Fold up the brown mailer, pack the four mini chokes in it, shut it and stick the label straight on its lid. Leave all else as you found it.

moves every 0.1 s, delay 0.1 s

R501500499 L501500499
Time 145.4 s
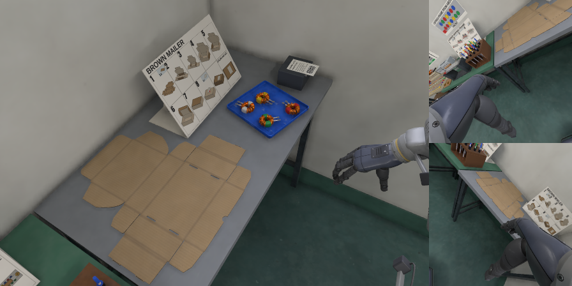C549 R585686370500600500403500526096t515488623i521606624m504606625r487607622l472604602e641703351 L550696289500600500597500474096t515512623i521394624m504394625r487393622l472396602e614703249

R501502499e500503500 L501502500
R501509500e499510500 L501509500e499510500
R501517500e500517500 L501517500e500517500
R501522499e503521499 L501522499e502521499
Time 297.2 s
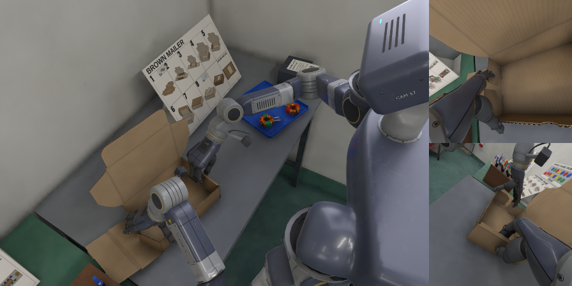C549 R478719403488599489428483432003t515540623i523558624m507559624r489544557l478541550e570675461 L448717357517598488593480468096t492499621i522370606m504370608r488370604l469375584e495703296

R500500498507501491500
R499500498508501489500
R499500498508501489500t505533481i498484493
R500500499505500493500
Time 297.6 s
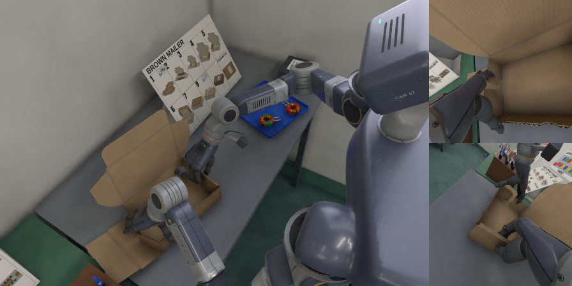C549 R478719403501600500426501432003t515541623i523558624m509559623r489543556l478541550e560667462 L448717357517598488593480468096t492499621i522370607m504370608r488370604l469375584e495703296

hold
hold
R502502500t505532483i496486494m496486493
R502504499t504529485i497488495m496487494
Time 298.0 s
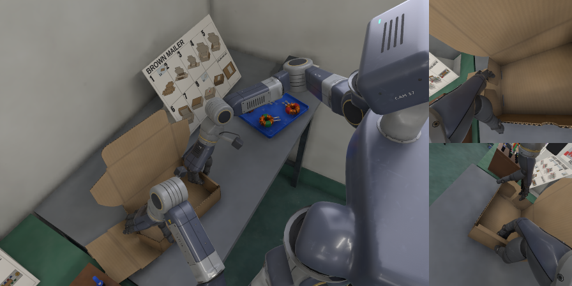C549 R478719403505600503426505433003t516540623i524558624m510558623r489543556l478541550e559666461 L448717357517598488593480468096t492499621i522370607m504370608r488370604l469375584e495703296

R501507499t504527486i497489495m496488494
R501509500t504526487i498489496m497489495
R500510500t505525488i498491497m498490496
R500512500
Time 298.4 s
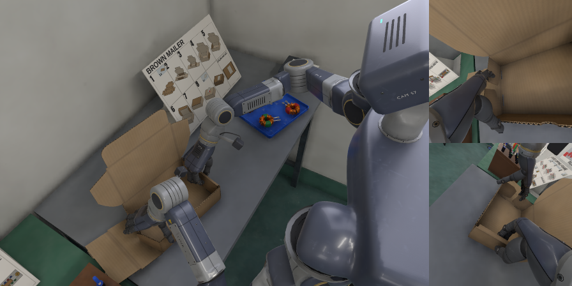C549 R478719402504600503426505432003t514540623i523557623m506558622r489543556l478541550e559667461 L448716357517598488593480468096t492498622i522370606m504370608r488370604l469375584e495703296

Rt504525489i499492497m500492497
hold
Rt504524489
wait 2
R502509501496501504500t505533483i498488495m499488495e512509501
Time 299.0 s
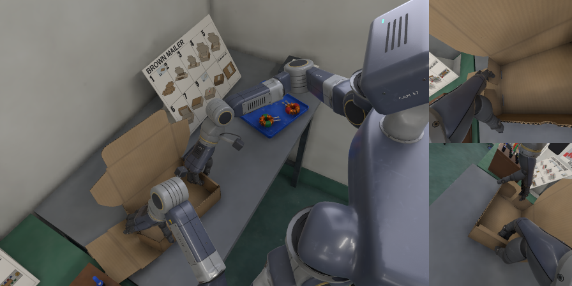C549 R478719402504600503427505432003t514539623i523557623m506558622r489543555l478541550e558667461 L448717357517598488593480468096t492497622i522370606m504370608r488370604l469375584e495703296

R503507502492501509500t506535481i498487494m499487494
R504504502490501511500t506535480
R504502502490501510500
R504500501493501506500
